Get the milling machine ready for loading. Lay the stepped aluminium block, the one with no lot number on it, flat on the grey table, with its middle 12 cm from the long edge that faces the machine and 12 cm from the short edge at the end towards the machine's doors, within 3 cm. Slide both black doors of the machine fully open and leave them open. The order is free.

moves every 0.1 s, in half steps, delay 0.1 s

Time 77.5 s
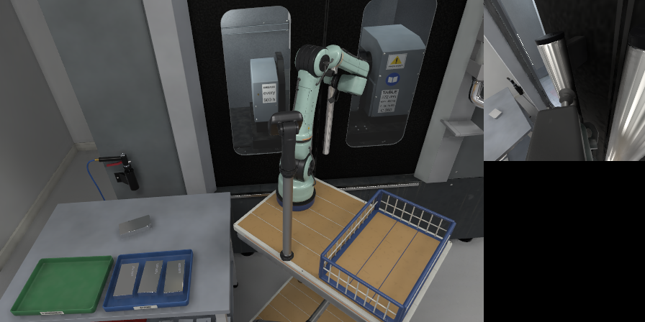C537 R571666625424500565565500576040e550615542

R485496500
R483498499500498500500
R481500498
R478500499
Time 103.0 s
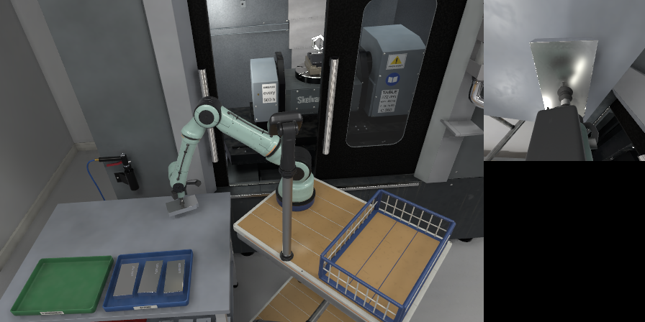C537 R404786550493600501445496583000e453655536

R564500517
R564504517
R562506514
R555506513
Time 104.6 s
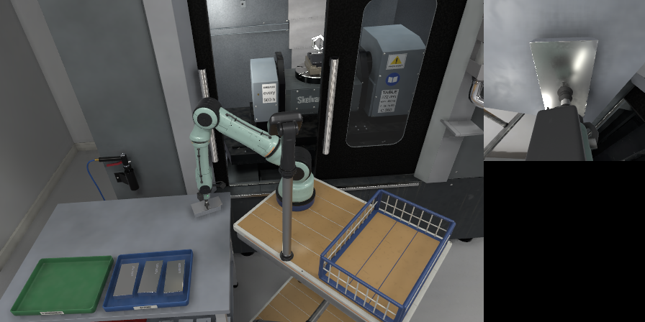C537 R429799557494600501445496583000e451659538

R503500499
R503500499
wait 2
R503502499
R501506498499500502530
hold
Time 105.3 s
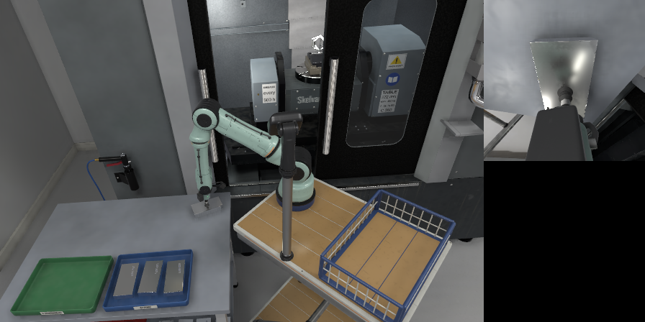C537 R429799557494600501445496583000e450659538

hold
hold
R503502499
hold
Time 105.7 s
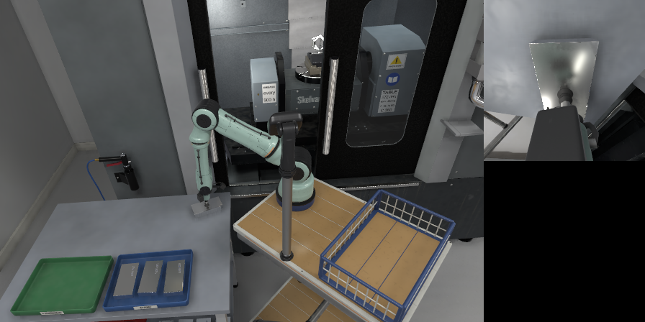C537 R429800557493600500445496584040e450660538

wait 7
R500492500
R500486500
R501480498
R503476499
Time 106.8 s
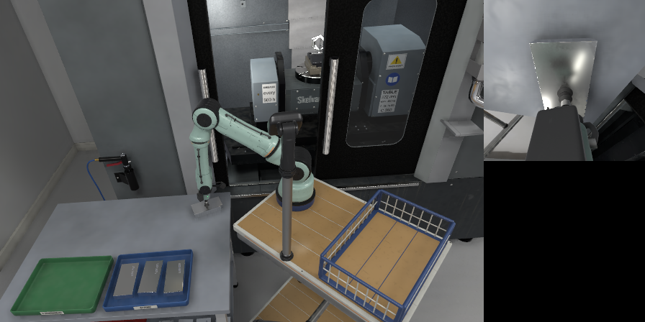C537 R429799557493600500445496583040e451658538

R501472498
R501468498
R503470499
R503474499
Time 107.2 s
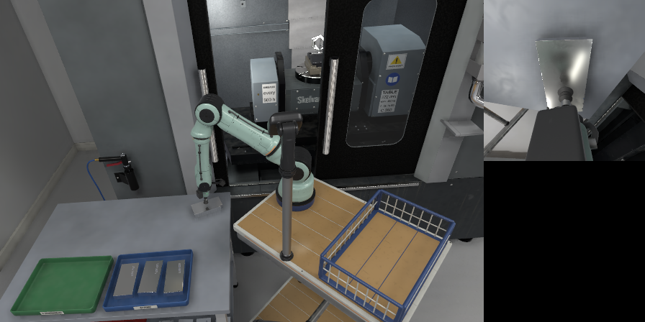C537 R429793557493600500445496584040e455653538

R503484499
hold
hold
hold
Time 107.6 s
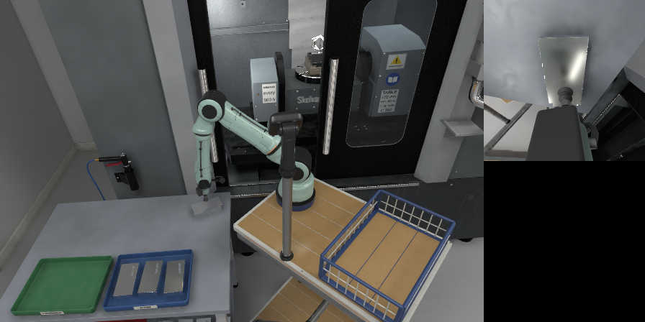C537 R429790557493600500445496584040e457651539

R512480512500506500500
R527460529499514502500
R538450554500526504500
R545450572501536507500
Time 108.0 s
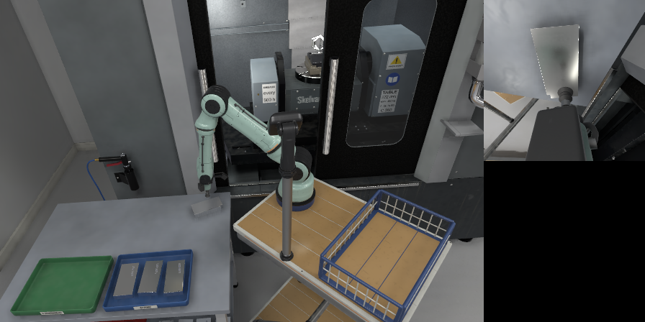C537 R434783564492600501455495589040e463645543

R545456577500540509500
R543462576500540511500
R542464573501540512500
R541466570503540512500
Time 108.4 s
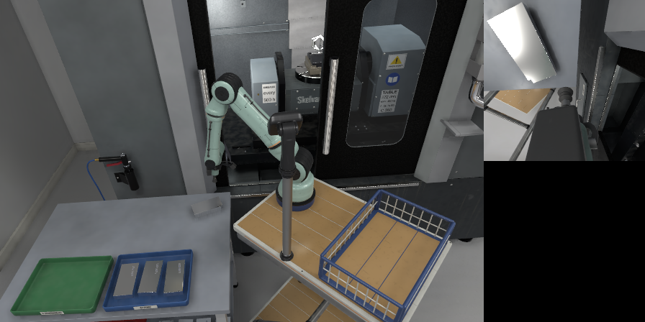C537 R443775581485599505484493598040e474638552

R540468568504540515500
R543470567504540515500
R544470565506540516500
R543470562507538514500
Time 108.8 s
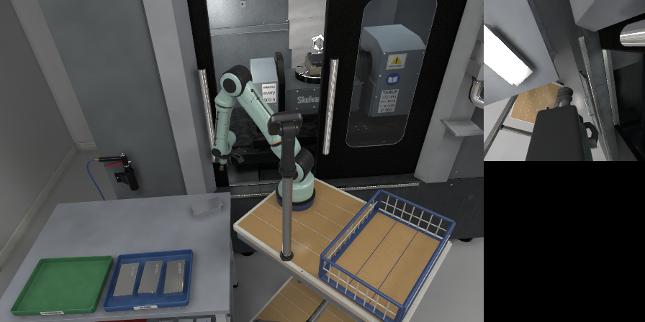C537 R452768596476596514516489598040e482634557

R543468561509538515500
R548468560511538516500
R549470557511538516500
R549470557513538515500
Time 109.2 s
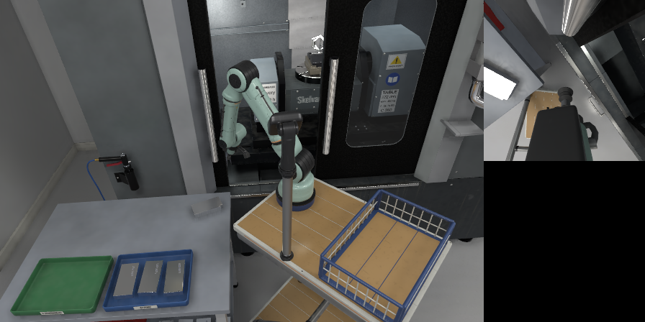C537 R462762610472592528545487588040e489631559

R552468556514538513500
R553468554516538514500
R557466555516536514500
R561464555517536512500
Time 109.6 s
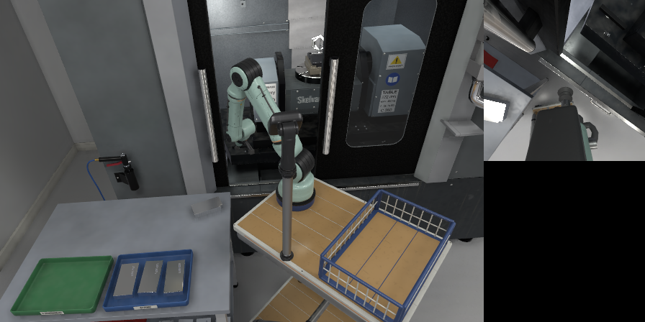C537 R474755622473584546569484570040e492629558

R565464550519538513500
R564464548519536511500
R565462546520536509500
R567460542520538509500
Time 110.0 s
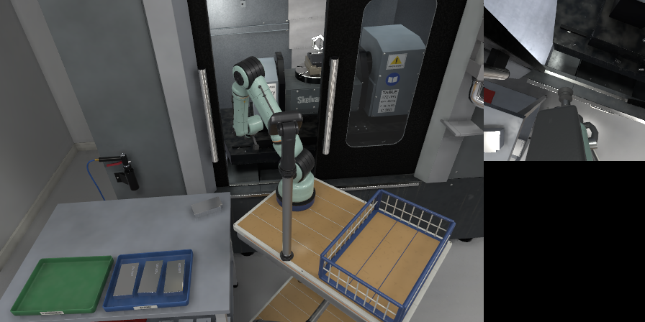C537 R488747634482575564587483546040e493628558

R570460539521538507500
R572460536522536505500
R575460528522536505500
R575460522523536503500
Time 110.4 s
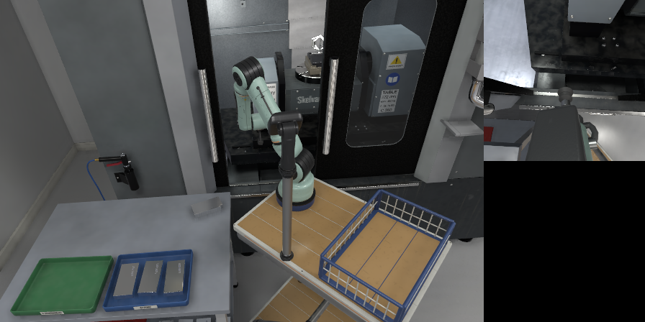C537 R504739642498563578597483517040e493628557

R576460516523536503500
R579458513523538502500
R581456509522538501500
R581456505522536499500
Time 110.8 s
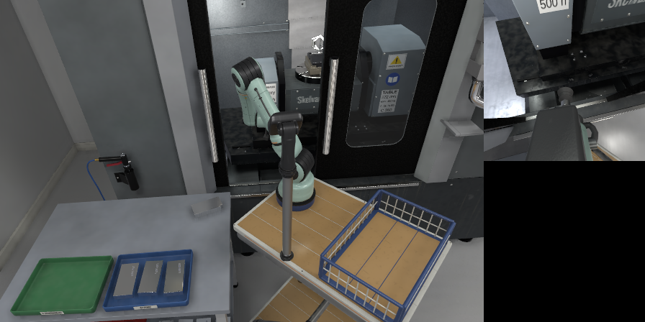C537 R521730645520549585598484486040e491628556

R582456501522536499500
R580456496521538498500
R581456490519538495500
R579454484520538494500
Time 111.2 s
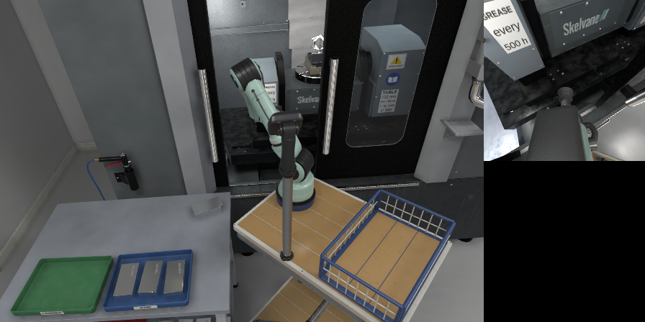C537 R539721645544535582590487457040e490629556

R574454480520538494500
R572456475520538494500
R575456469518538493500
R574454465519538491500
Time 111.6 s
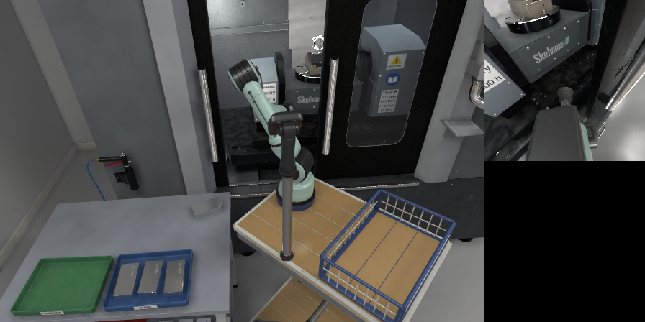C537 R555711640568521570573492432040e488630556

R572454460517538490500
R570456459517536490500
R567460462516534489500
R564464465513530490500
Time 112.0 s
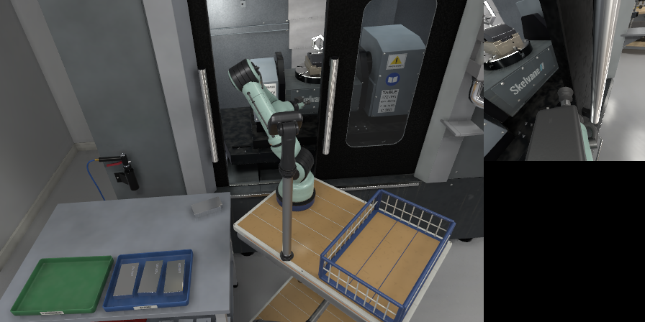C537 R571702632586507551552497414040e488631558

R559468471510524493500
R554474478507518494500
R542480488504510495500
R531488494
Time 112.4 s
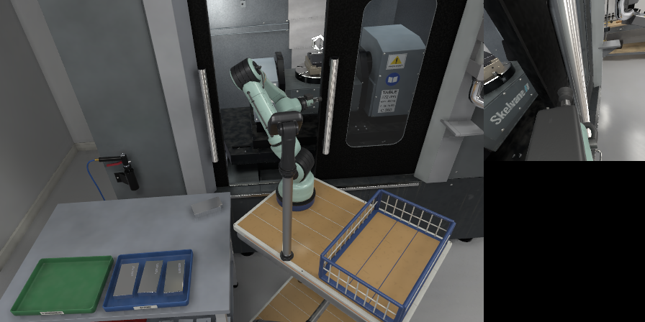C537 R582696628592501539539500408040e490631562

R517494496500502500500
hold
hold
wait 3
R502498496
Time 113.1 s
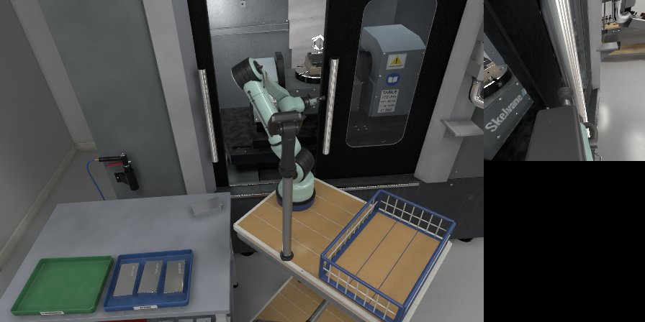C537 R584696627592501539539500408040e491631562

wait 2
R507498494
R515498491
R520498494
R521498496
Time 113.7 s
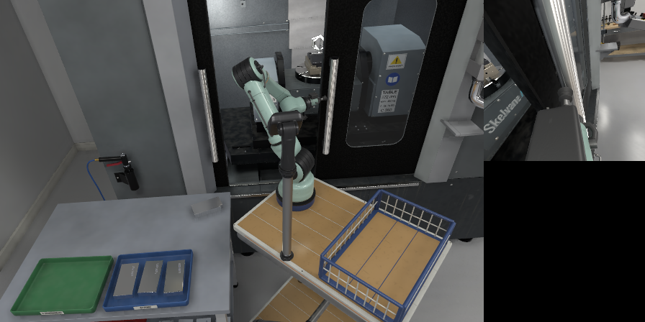C537 R587696627592501539539500408040e492631563

R522498499
R523498497
R521498496
R521498496
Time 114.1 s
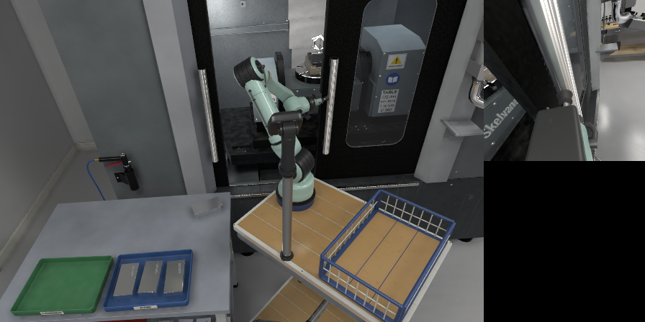C537 R591696627592501539539500408040e493632566

R525496498
R535496500
R546496500
R556496503
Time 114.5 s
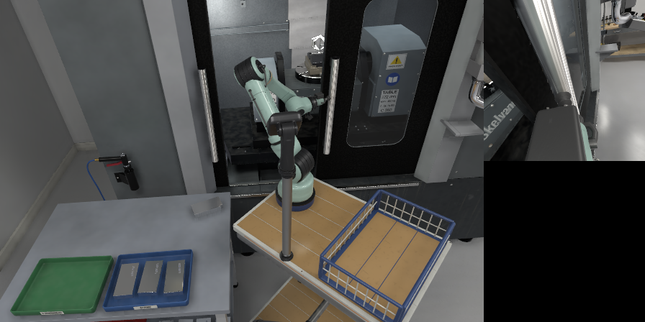C537 R594696626592501539539500408040e495632568

R563496501
R563496501
R565496500
R568496499
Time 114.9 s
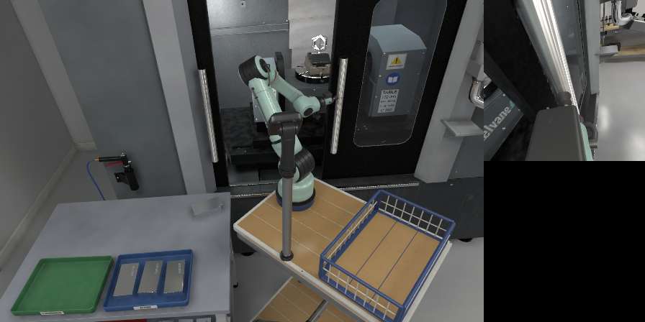C537 R605696626592501539539500408040e500633574

R576498501
R582498501
R589498502
R589498502
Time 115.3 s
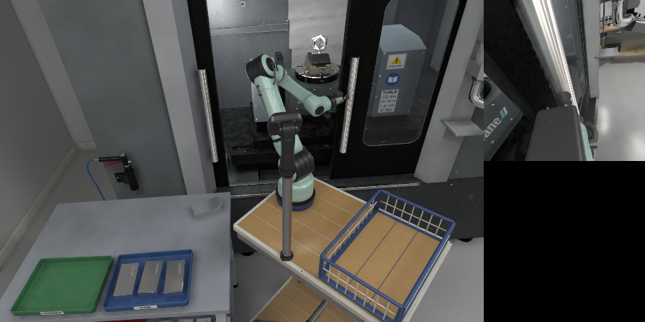C537 R619696627592501539539500408040e509635582

R589498502
R587498501
R587498501
R586498503
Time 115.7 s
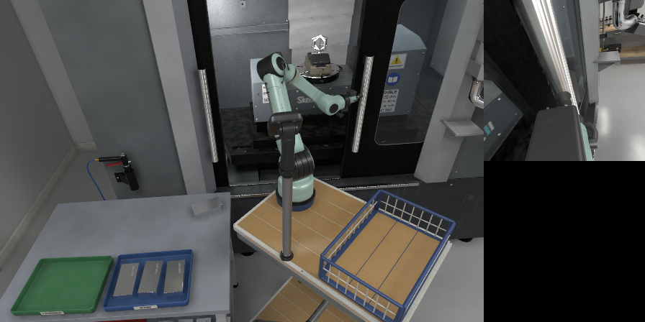C537 R635696627592501539539500408040e520638589

R585498505
R587498505
R587498505
R587500505
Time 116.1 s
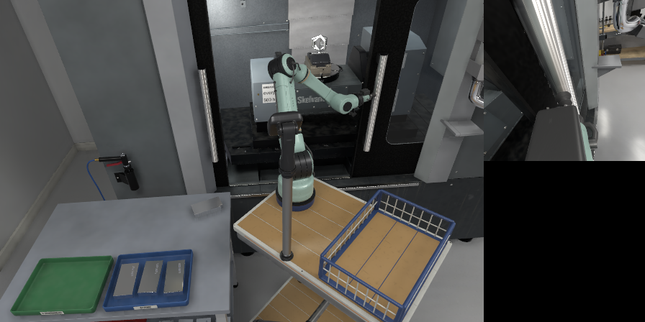C537 R651696627592501539539500408040e532641594

R585500505
R585498505
R583498504
R583498504
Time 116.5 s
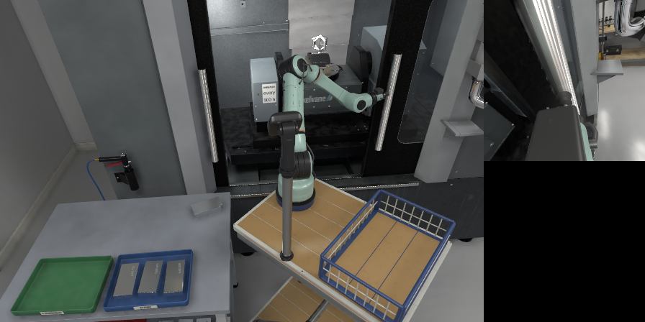C537 R667696627592501539539500408040e545645598

R583498504
R584498502
R584498502
R582498503
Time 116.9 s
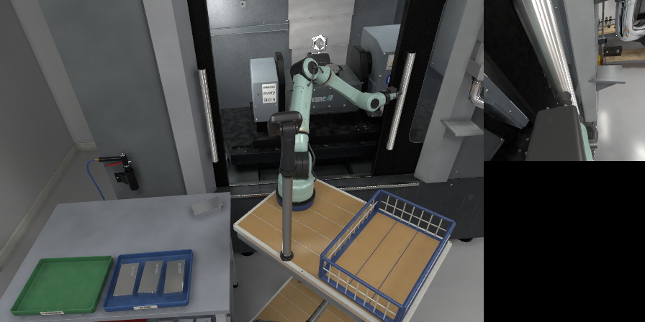C537 R683696627592501539539500408040e557650600

R577498503
R573496504
R568496504
R564498504
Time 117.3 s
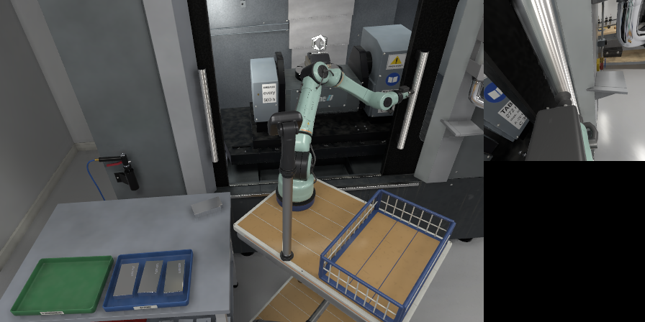C537 R697696628592501539539500408040e568655600

R557496503
R551496503
R548496501
R545496502
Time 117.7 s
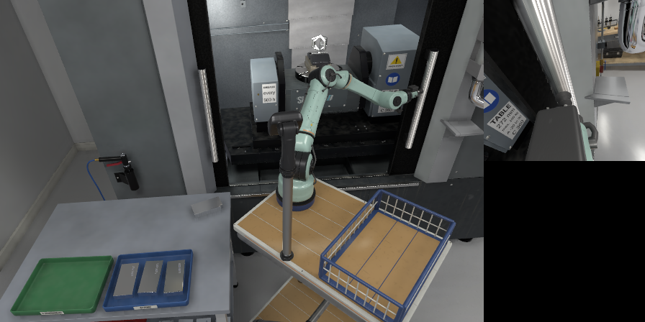C537 R707696628592501539539500408040e576659600

R540496502
R536496503
R530496502
R525498502
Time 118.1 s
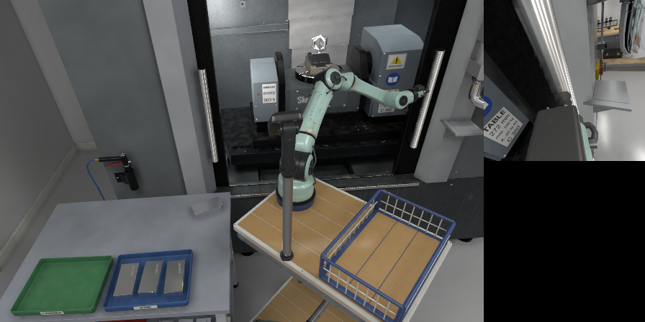C537 R713696628592501539539500408040e581662599

hold
R510498502
hold
hold
R513498501
